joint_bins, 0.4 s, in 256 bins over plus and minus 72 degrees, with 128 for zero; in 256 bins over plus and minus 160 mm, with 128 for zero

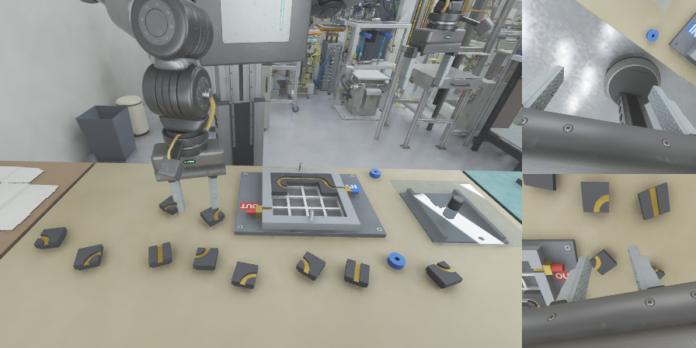R joints 101 27 -122 85 -64 12 -25, 584 -264 944, 0 0 -100, -12 -99 0, 49. L joints 126 47 -121 118 -76 19 157, 460 339 1091, 0 0 -100, 0 -100 0, 110. Torso joints 782. Base. Camera 961 -277 1265, -77 28 -57, 33 94 2

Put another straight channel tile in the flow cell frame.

123 133 123 109 132 133 97 114 129 128 128 128 128 128 128 255 126 128 128 128
